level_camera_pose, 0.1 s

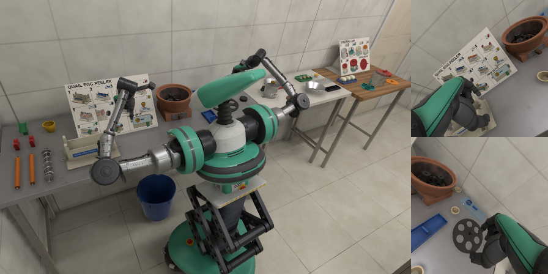R 247 685 1371, 0 100 0, -62 0 78, 29, tips 15 16 124, 15 77 125, 7 44 74, -10 40 66, -22 40 59. L -288 684 974, 0 100 0, 45 0 -89, 30, tips 15 -16 124, 15 -77 126, 7 -44 74, -10 -40 66, -21 -39 59. Base. Camera 920, 5 63 77, 100 -9 0
R562671593500600500438500578029t500500500i500500500m500500500r500500500l500500500 L428671493500600500545500411030t500500500i500500500m500500500r500500500l500500500 B500500500

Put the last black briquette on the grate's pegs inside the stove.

Rr500500499l501500499 Lr500501500 B505511572
